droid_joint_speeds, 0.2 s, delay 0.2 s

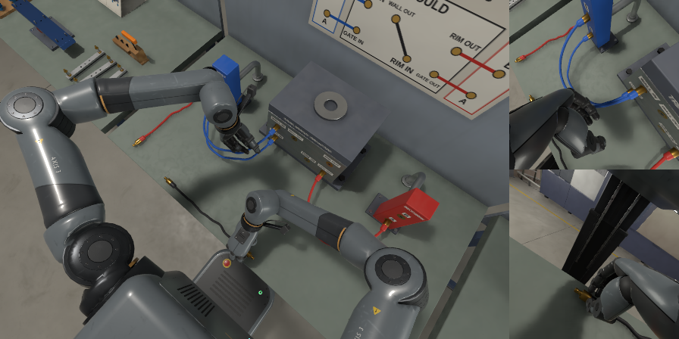R joints 88 20 -112 90 -46 66 67, 257 49 25, -7 -11 -99, -100 3 7, 9, tips 17 36 121, 25 61 123, 6 63 123, -13 40 65. L joints 67 90 -72 109 -79 70 -55, 493 212 188, 9 -71 -70, -2 -71 71, 31, tips 17 -23 124, 26 -70 125, 6 -71 125, -13 -41 67. Torso joints 716. Base. Camera 250 6 871, 27 21 -94, 62 -78 0

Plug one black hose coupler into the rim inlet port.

[-0.04, -0.04, -0.02, -0.05, -0.01, -0.02, -0.02, 0.76, 0.000, 0.000, 0.000, 0.000, 0.000, 0.000, 0.000, 0.000, 0.000, 0.000, 0.000, 0.000, 0.00, 0.00, 0.00, 0.00, 0.00, 0.00, 0.00, 0.68, 0.000, 0.000, 0.000, 0.000, 0.000, 0.000, 0.000, 0.000, 0.000, 0.000, 0.000, 0.000, 0.000, 0.000, 0.000, 0.00]
